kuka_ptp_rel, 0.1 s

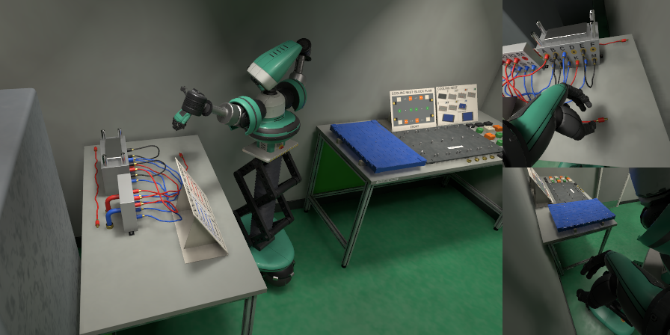R joints -13 139 30 137 -50 101 50, 250 -291 1140, 26 -42 -87, -94 -30 -13, 29, tips 15 25 124, 24 69 125, 6 68 125, -10 40 66, -21 39 59. L joints -6 117 10 137 -100 76 -31, 390 307 1077, 31 -29 -91, -12 -96 26, 28, tips 15 -26 124, 24 -69 125, 6 -69 125, -10 -40 66, -21 -40 59. Torso joints 321. Base. Camera -1098 1496 2093, 52 -65 -56, -74 -66 8

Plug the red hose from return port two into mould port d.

R: PTP_REL {A1 0.02, A2 0.06, A3 0.09, A4 0.06, A5 0.10, A6 -0.02, A7 0.09}
R: GRIP(28.5)
L: PTP_REL {A1 -3.85, A2 -0.31, A3 -1.07, A4 -0.13, A5 -4.52, A6 -2.71, A7 1.27}
L: GRIP(28.5)
